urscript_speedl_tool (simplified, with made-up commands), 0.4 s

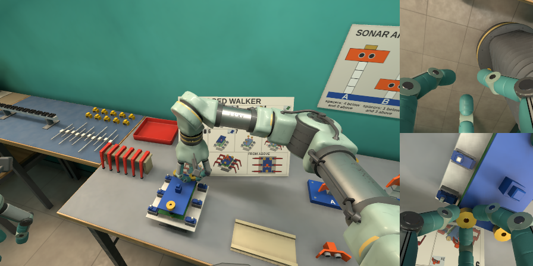R -21 488 403, 0 100 0, -93 0 36, 19, tips 0 -17 146, 15 9 146, -16 8 146. L -354 379 156, 0 100 0, 88 0 47, 30, tips 0 24 147, 20 -12 146, -20 -11 146. Base. Head -13 38. Camera 604, 0 62 79, 100 0 0

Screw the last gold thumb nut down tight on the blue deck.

right: speedl(in_tool([0.000, 0.000, 0.000, 0.00, 0.00, 0.00]), a=5)
right: rq_move(210)
right: set_thumb([0.000, -0.033, 0.012])
right: set_index([0.039, 0.017, 0.016])
right: set_middle([-0.037, 0.024, 0.016])
left: speedl(in_tool([0.000, 0.000, 0.000, 0.00, 0.00, 0.00]), a=5)
left: rq_move(199)
left: set_thumb([0.000, 0.000, 0.000])
left: set_index([0.000, 0.000, 0.000])
left: set_middle([0.000, 0.000, 0.000])
set_base([0.000, 0.000, 0.000])
set_head([0.00, 0.00])
